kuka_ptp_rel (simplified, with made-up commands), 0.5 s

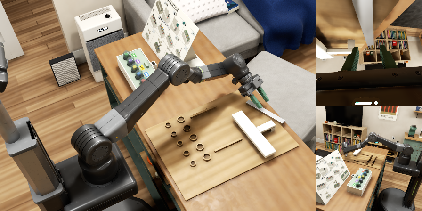R joints -14 83 33 -55 70 -73, 852 -13 70, 26 -72 -64, 94 34 0, 44. Torso joints 506. Base. Camera 7 -916 1432, 23 62 -75, 90 -43 -8

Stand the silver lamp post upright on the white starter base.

PTP_REL {A1 2.04, A2 1.76, A3 -2.37, A4 -0.29, A5 -1.16, A6 -1.65}
GRIP(39.9)
